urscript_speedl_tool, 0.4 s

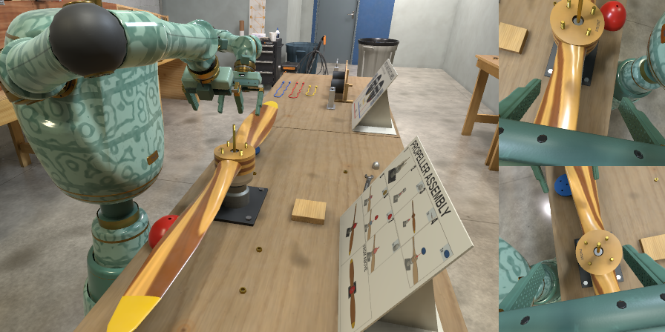R -80 262 873, 14 81 56, 97 -1 -23, 110. L -32 334 1071, -13 82 -55, -97 0 23, 110. Base. Camera 1433, 0 44 90, 100 0 0

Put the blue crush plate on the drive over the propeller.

speedl(in_tool([0.000, 0.000, 0.000, 0.00, 0.00, 0.00]), a=5) # right
rq_move(0) # right
speedl(in_tool([0.000, 0.000, 0.000, 0.00, 0.00, 0.00]), a=5) # left
rq_move(0) # left
set_base([-0.087, 0.169, -0.005])
